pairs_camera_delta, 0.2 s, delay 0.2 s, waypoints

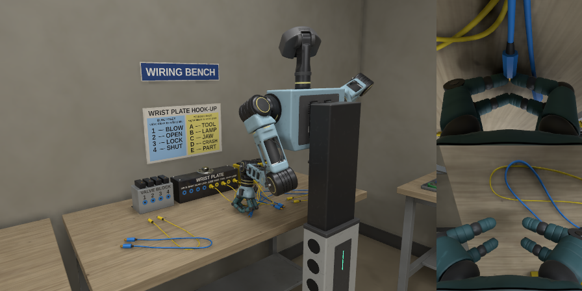R 568 132 1648, 7 99 12, -83 13 -55, 34, tips 19 -25 110, 19 25 109, -19 26 110, -19 -25 109. L 119 320 1378, -10 99 3, 76 10 -64, 1, tips 19 9 106, 19 -8 106, -19 -5 107, -19 5 107. Base. Camera 574, -3 -98 -19

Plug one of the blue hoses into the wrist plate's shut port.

R: position x=-1 y=+0 z=+0 rotation rx=+0.0 ry=-0.2 rz=-0.1 grip=+1 thumb thumb_x=+0 thumb_y=-1 thumb_z=+0 index index_x=+0 index_y=+0 index_z=+0 middle middle_x=+0 middle_y=+1 middle_z=+0 ring ring_x=+0 ring_y=-2 ring_z=+1 | L: position x=-25 y=+2 z=-5 rotation rx=+0.2 ry=+6.9 rz=+1.6 grip=-1 thumb thumb_x=+0 thumb_y=-6 thumb_z=-2 index index_x=+0 index_y=+8 index_z=-5 middle middle_x=+0 middle_y=+11 middle_z=-8 ring ring_x=+0 ring_y=-11 ring_z=-8 | base forward=+0 left=-1 turn_left=+0.0
